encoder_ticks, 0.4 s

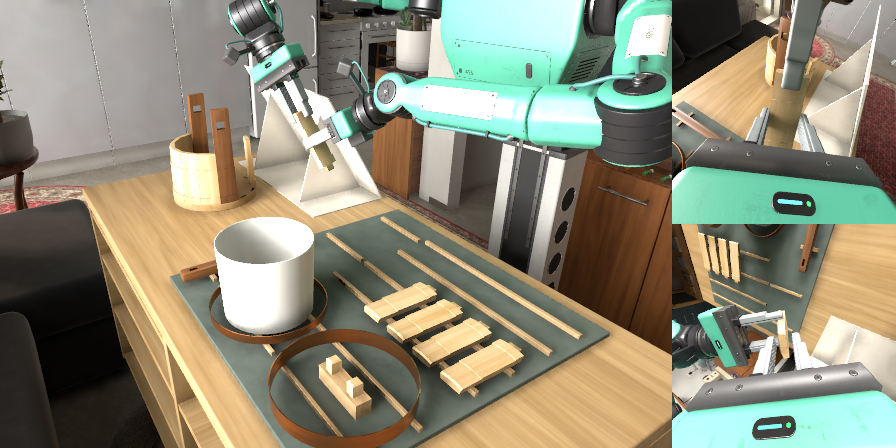R joints 101 54 -107 108 -59 63 28, 532 -180 252, -14 51 -85, 22 -82 -52, 24. L joints 74 24 -93 110 -127 30 -156, 520 -144 206, 22 -82 -52, -97 -26 0, 41. Torso joints 774. Base. Camera 1166 651 541, -59 -67 -45, -75 66 0
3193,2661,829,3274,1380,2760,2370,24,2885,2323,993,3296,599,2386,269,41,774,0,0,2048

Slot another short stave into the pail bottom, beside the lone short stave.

3192,2661,830,3273,1380,2760,2369,0,2885,2323,993,3296,599,2386,269,31,774,0,0,2048
